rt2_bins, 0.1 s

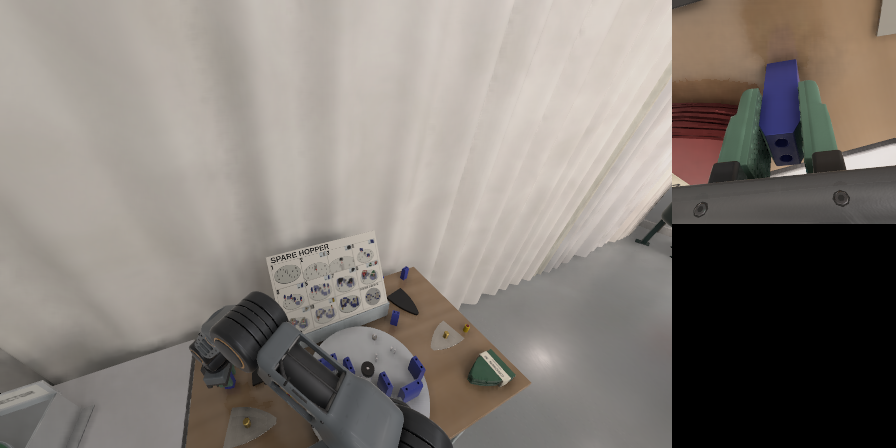R 467 319 849, 0 0 -100, -96 27 0, 22. Base. Camera 22 132 1643, 78 -33 -54, -39 -92 0

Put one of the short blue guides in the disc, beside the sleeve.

0 128 128 132 128 128 128 223 128 128 128
